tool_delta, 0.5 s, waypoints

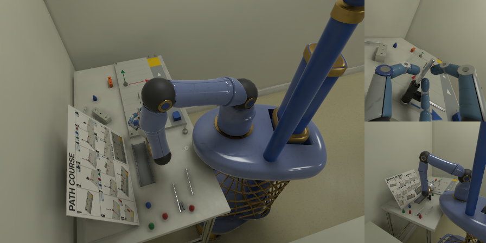R -198 753 689, -45 -2 90, 90 0 45, 25, tips 0 -20 133, 18 10 133, -18 10 133. Base. Camera 868, -1 77 64, 100 1 0

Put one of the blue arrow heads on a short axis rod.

R531501453500500500500t500500500i500500500m500500499 B500500500
